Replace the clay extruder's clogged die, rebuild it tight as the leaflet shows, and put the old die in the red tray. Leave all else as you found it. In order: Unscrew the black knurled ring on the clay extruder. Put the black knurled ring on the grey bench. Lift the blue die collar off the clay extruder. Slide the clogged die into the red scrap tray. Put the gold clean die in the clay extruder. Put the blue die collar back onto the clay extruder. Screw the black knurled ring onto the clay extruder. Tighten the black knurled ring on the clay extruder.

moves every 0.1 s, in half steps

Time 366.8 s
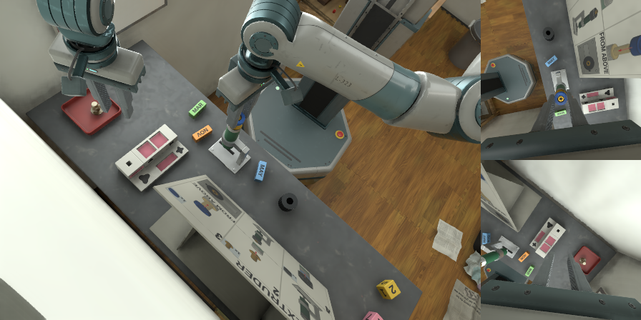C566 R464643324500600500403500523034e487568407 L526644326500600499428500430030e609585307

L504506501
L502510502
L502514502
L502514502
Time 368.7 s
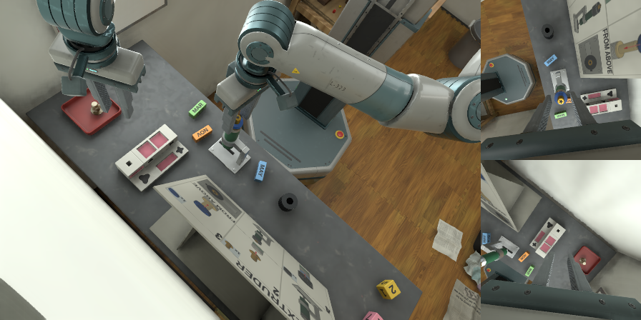C566 R464643324500600500403500523034e487568407 L525649326500600499428499430048e609587309

L504482501
L502476500e493482495
L502466502
L504456499
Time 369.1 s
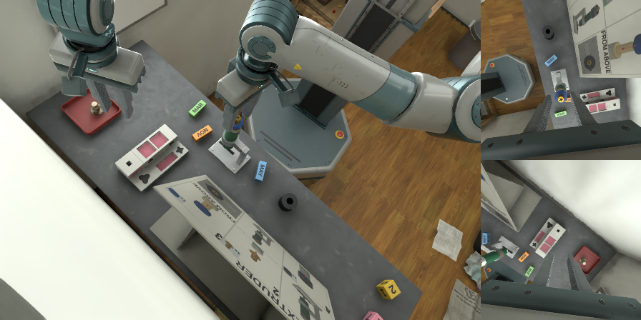C566 R464643324500600500403500523034e487568407 L525646326500600499428499430048e609585308

L508446499
L513442494500500500503
L529456479
L549478462
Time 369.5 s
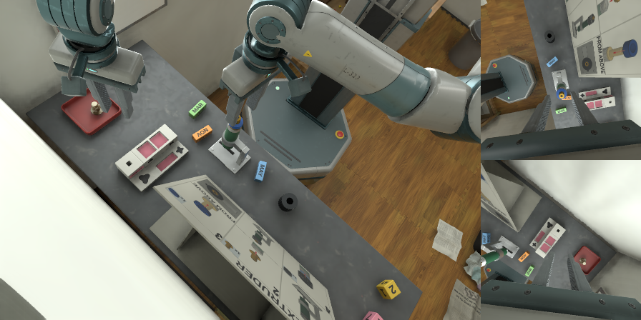C566 R464643324500600500403500523034e487568406 L527637325500600499428499430051e609582305

L564500446
L573516438502500500503e568510453
L575522436
L575526436
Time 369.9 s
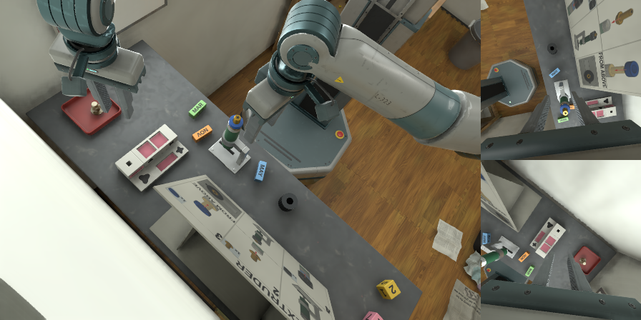C566 R464643324500600500403500523034e487568406 L538639315500600499428499430054e621584297

L577526438
L577528438500500500504
L575532438
L571538438
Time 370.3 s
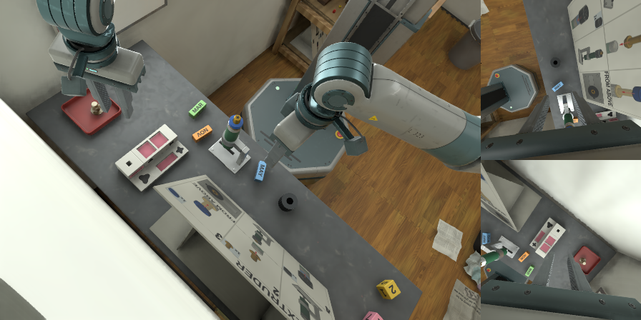C566 R464643324500600500403500523034e486568407 L548643306500600500428499430058e634587291

L564550444e564514480
L557560449
L550572460
L545580467
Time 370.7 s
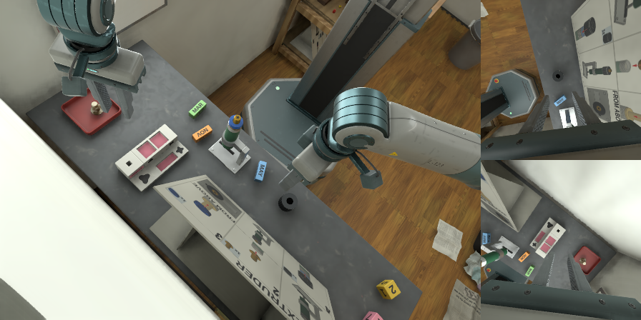C566 R464643324500600500403500523034e486569407 L560653296500600500428500430058e645590289

L538586472
L533590477
L526588482
L520584487e509528517
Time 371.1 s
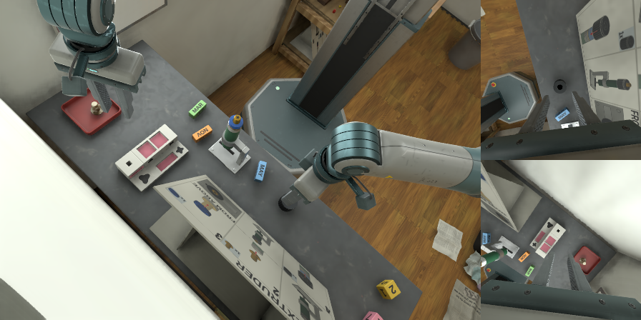C566 R464643324500600500403500523034e486569407 L565666292500600500428500430058e651596291

L515578490e500524516
L509572493e495522517
L506564497
L504554499
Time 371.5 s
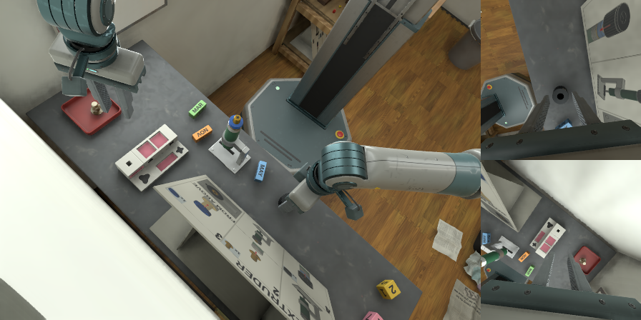C566 R464643324500600500403500523034e486568407 L567681290500600500428500430058e652600293

L502542502
L502532502
L503522504
L502514502
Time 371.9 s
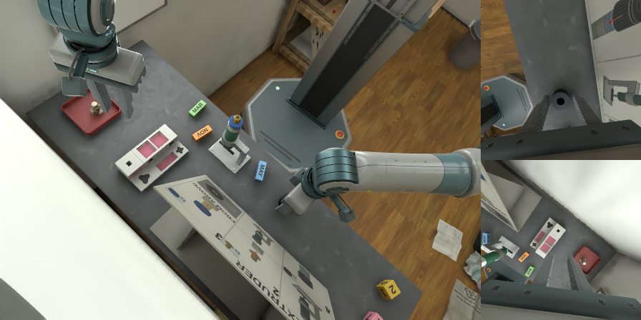C566 R464643324500600500403500523034e486568407 L567688290500600500428500430058e651603296

hold
hold
hold
hold
L502498502500500500492
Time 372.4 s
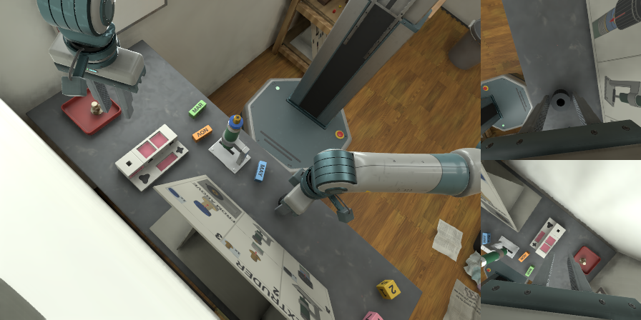C566 R464643324500600500403500523034e487568407 L567689290500600500428500430058e651603296

L503500504500500500460
L501500504500500500460
L500498502500500500490
L500498502500500500490
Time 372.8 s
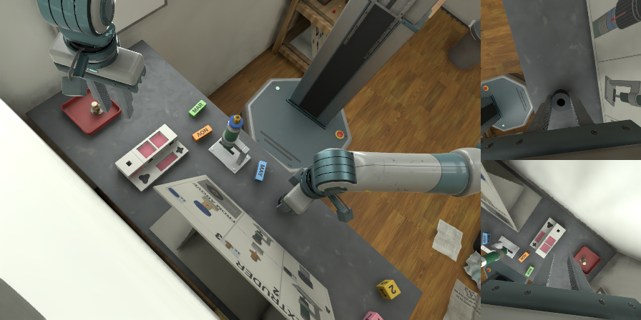C566 R464643324500600500403500523034e487568407 L567689290500600500428500430042e651603296

L502498502500500500490
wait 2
L502496502
L502492502500498500500
L502484502
L502474500
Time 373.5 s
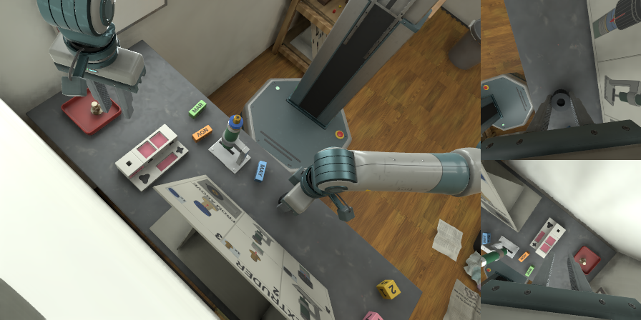C566 R464643324500600500403500523034e486568407 L567688290500600500429500430042e651603296

L502464500500498500500
L504456501500496500500
L503446504e500478484
L501438506500496500500e499474482
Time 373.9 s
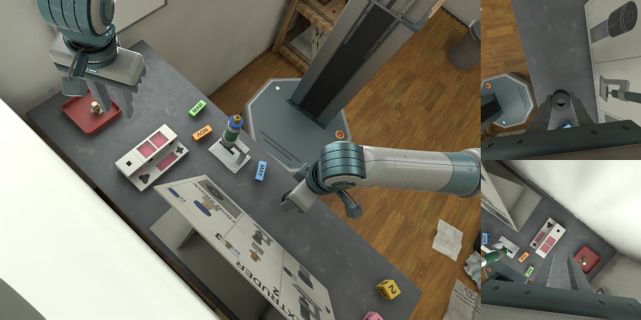C566 R464643324500600500403500523034e486568407 L567680290500600499430500429042e652601294

L495428507500496500500
L489420510500496500500
L480414515500496500500
L475412522500496500500
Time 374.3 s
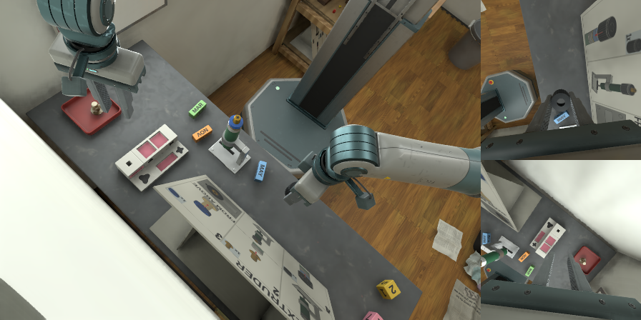C566 R464643324500600500403500523034e486568407 L565667292500600499432499427042e651597291

L470412527500496498500
L468412529500496498500e456466493
L464414532502496500500e452464493
L465418534502496500500
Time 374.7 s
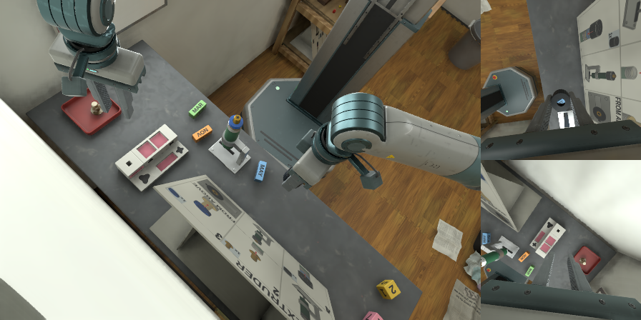C566 R464643324500600500403500523034e487568407 L559653297500600499434499425042e645591290

L459422539502496500500
L452424546500496500500
L445434551500496500500
L440448556500496500500
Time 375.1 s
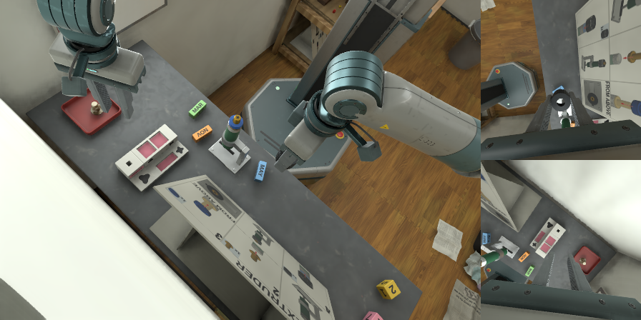C566 R464643324500600500403500523034e486568407 L551641304500600500435500424042e636587291

L436460558500496500500
L434468561500496500500
L433474563498496500500e421482538
L431478565498496502500e422482542
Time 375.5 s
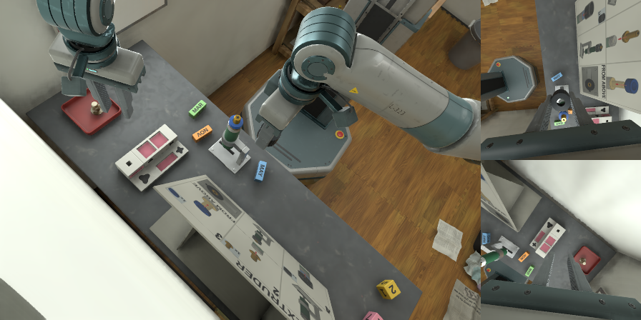C566 R464643324500600500403500523034e486568407 L541637313501600500437500422042e623584296

L433482565498496502500e426482544
L438484560500496502500
L447498551500496502500
L458514541500496502500
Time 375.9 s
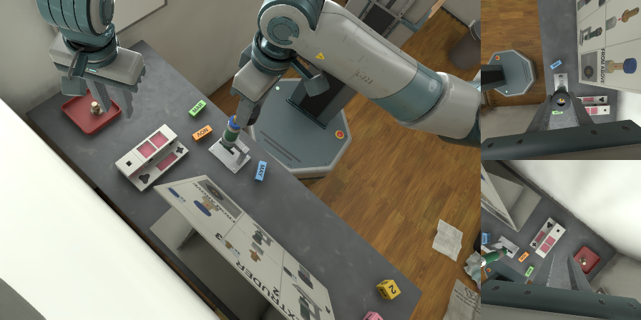C566 R463643324500600500403500523034e486568407 L528635324500600500439500421042e611582303

L474530526500496502500
L488538514500496500500
L497538505500496500500
L502534502
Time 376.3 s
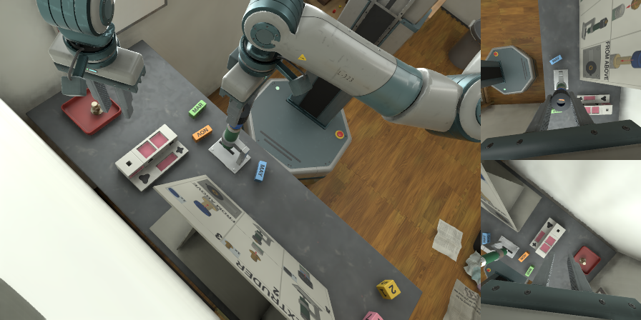C566 R464643324500600500403500523034e487568406 L526641326501600500441500419042e608584308

L502524500
L502514500
hold
L504500501
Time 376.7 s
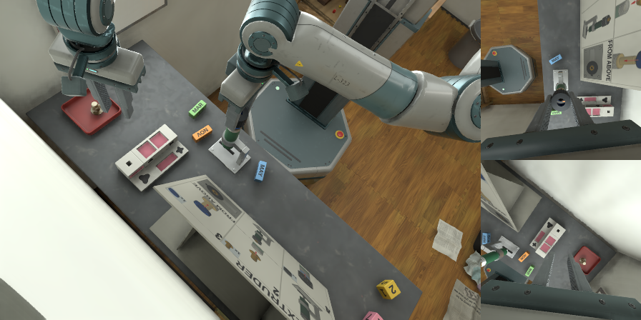C566 R464643324500600500403500523034e487568406 L525644326500600500441500419042e609586309

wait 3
L504498499
hold
L506500497
hold
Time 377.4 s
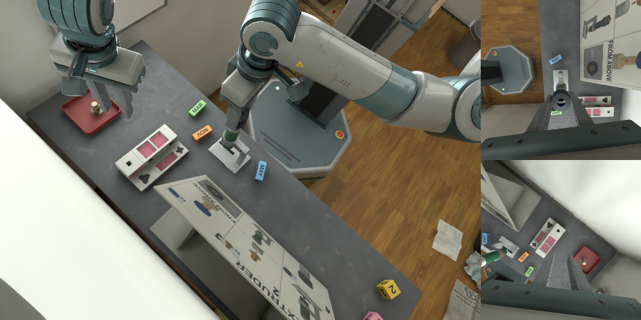C566 R464643324500600500403500523034e487568407 L526644326500600500441500419042e609586308

L504502499
hold
hold
hold
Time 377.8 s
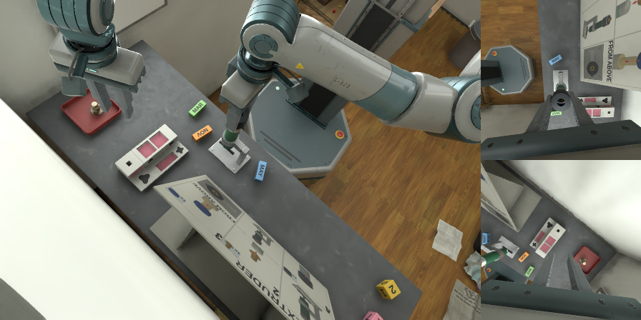C566 R464643324500600500403500523034e487568406 L526645326500600500441500419042e609587308

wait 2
L502500502
hold
L502502502
hold
L502502502
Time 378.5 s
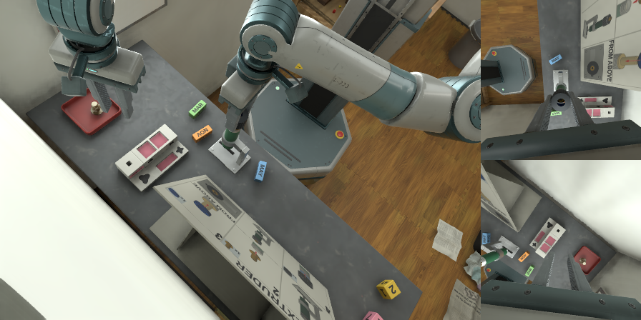C566 R464643324500600500403500523034e487568407 L526645326500600500441500419042e609587309

L502504502
hold
L504502499
hold
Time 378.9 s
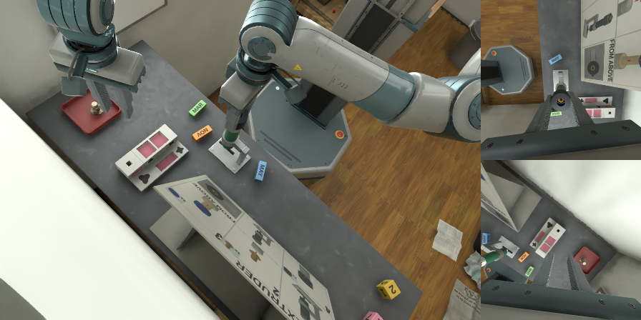C566 R464643324500600500403500523034e487568406 L526646326500600500441500419042e609587309

hold
hold
L502500500
L504502499
L504504499
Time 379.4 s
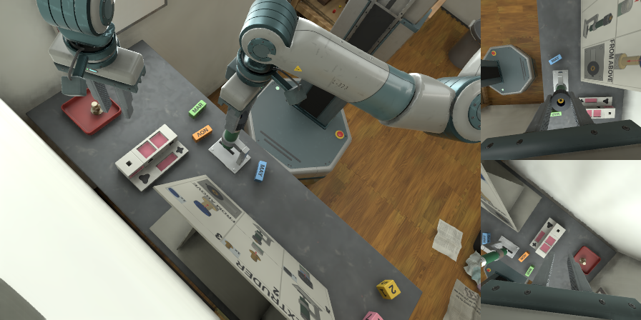C566 R464643324500600500403500523034e487568406 L526647326500600500441500419042e609587309

hold
L502504500
L502504500
L504504499
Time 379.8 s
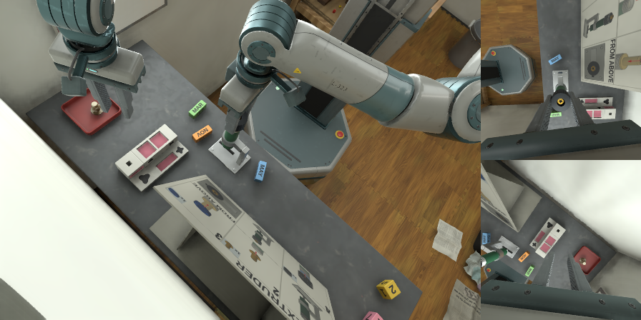C566 R464643324500600500403500523034e487568406 L526648326500600500441500419042e609588309

L504504501
hold
L502502502
hold
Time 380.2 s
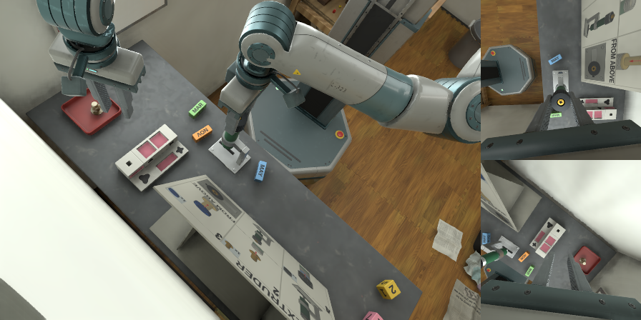C566 R464643324500600500403500523034e487568406 L526649326500600500441500419042e609588309

hold
hold
L504500501
L504502501
hold
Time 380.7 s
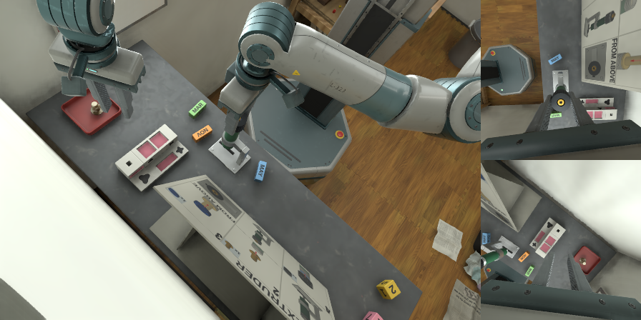C566 R464643324500600500403500523034e487568406 L526649326500600500441500419042e609589309

L502502502
L502502502
L502502502
L502502500
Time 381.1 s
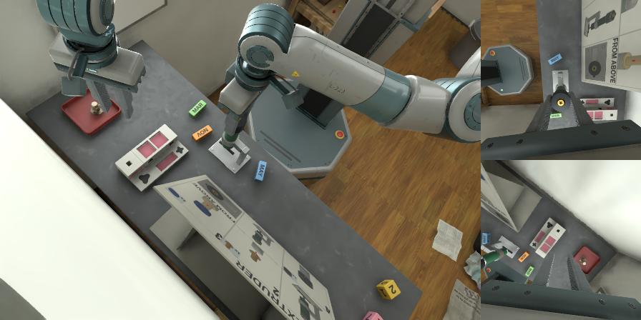C566 R464643324500600500403500523034e487568406 L526650326500600500441500419042e610589310

L502504500
hold
hold
hold
L502504500500504500500
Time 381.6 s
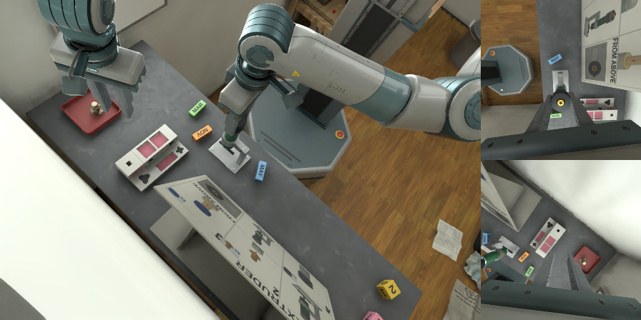C566 R464643324500600500403500523034e487568406 L526650326500600500441500419042e609589310

L502504500500512500500e497494496
L502504500500526500500
L502504500500542500500
L502504500500560500500
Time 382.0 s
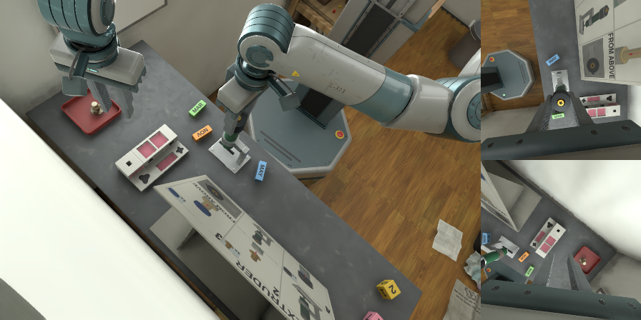C566 R464643324500600500403500523034e487569406 L526650326500600500432500427042e609588309

L502504502500576500500
L504504501500592500500e498476488
L504504501500602500500
L504504501500608500500
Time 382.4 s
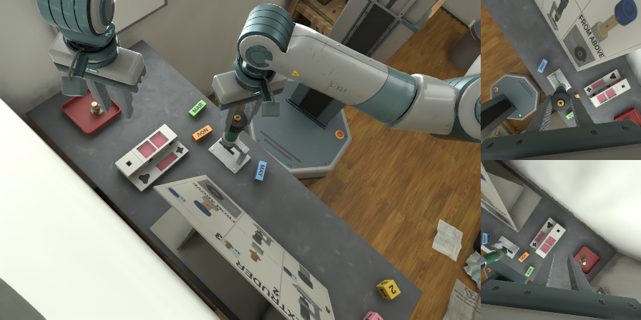C566 R464643324500600500403500523034e487568406 L526650326500600499406500467042e609584307

L504504501500610500500
L504504501500612500500e495476491
L504504501500612500500
L504504501500612500500
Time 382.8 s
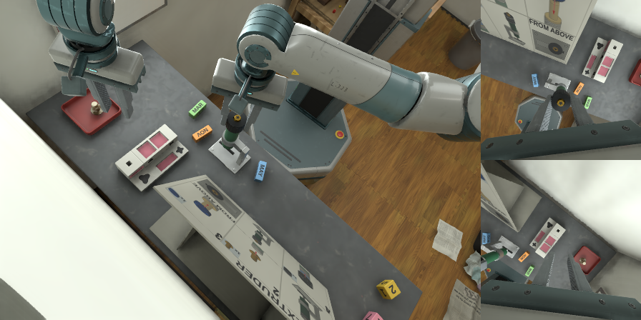C566 R464643324500600500403500523034e487568406 L526650326500600499402500522042e608580305

L504504501500612500500
L506504501500612500500e495478493
L506504501500612500500
L506504501500614500500
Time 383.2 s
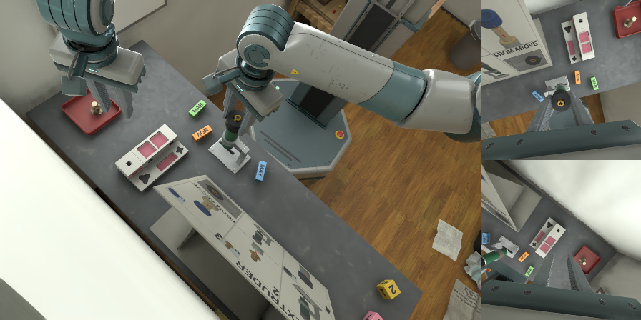C566 R464643324500600500403500523034e487568407 L526650326499600500441500581042e608576303

L506504501500614500500
L506504501500612500500
L506504501500612500500e493482497
L508504501500612500500
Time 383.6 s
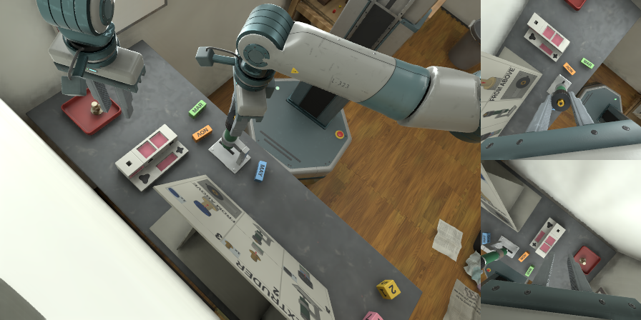C566 R464643324500600500403500523034e487568407 L526650326499600500502500600042e607573302

L508504501500612500500
L508504499500612500500
L506504499500612500500
L506504499500612500500e492484501
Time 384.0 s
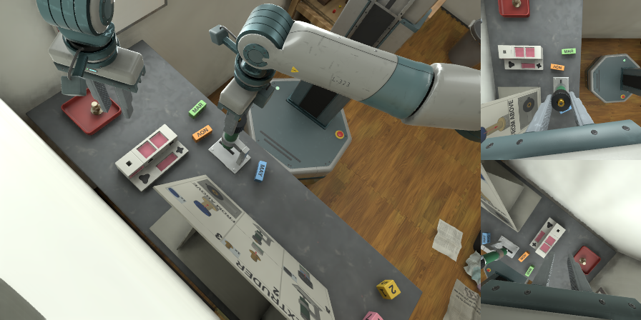C566 R464643324500600500403500523034e486569407 L526650326500600501562500579042e607570301

L506504499500612500500
L506504497500612500500
L506504497500612500500
L506504497500612500500
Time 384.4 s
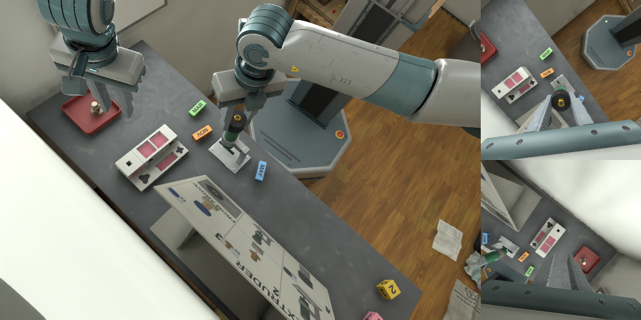C566 R464643324500600500403500523034e487568406 L526650326500600501597500526042e606567301

L506504497498612500500e492488501
L504504497498612500500
L504504497500612500500
L504504497500612500500
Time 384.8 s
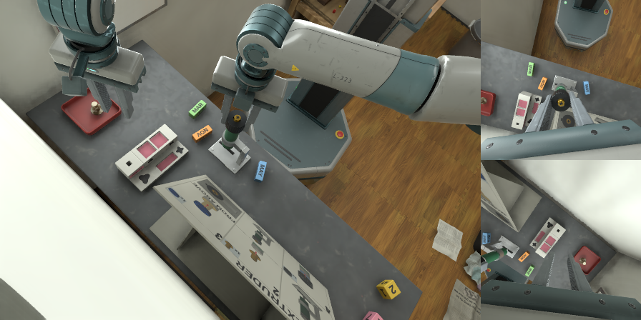C566 R464643324500600500403500523034e487568406 L526650326500600501593500462042e605565301

L504504497500612500500
L504504497500612500500e494490503
L504506497500612500500
L504504497500606500500
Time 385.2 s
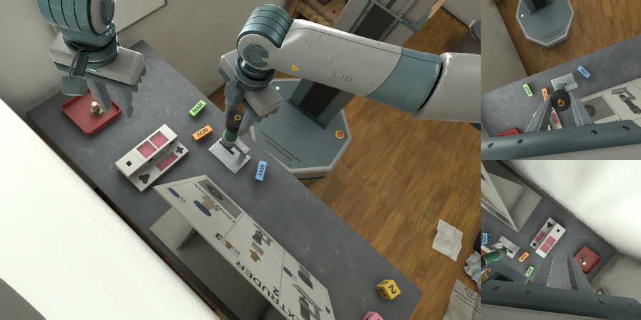C566 R464643324500600500403500523034e487568406 L526650326501600500558500419042e605563301

L504504497500596500500
L504504497500580500500
L504504499500566500500
L504504499500546500500
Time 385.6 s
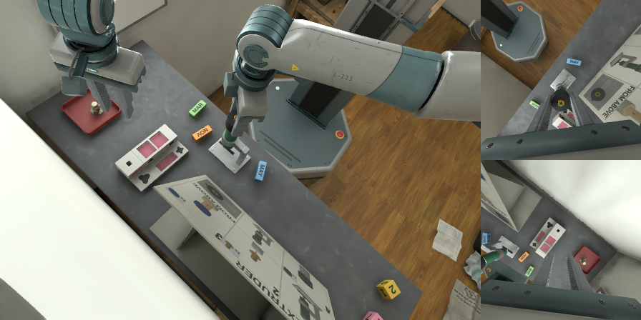C566 R464643324500600500403500523034e487568406 L526650326501600500504500400042e605562301

L504504499500532500500
hold
hold
hold
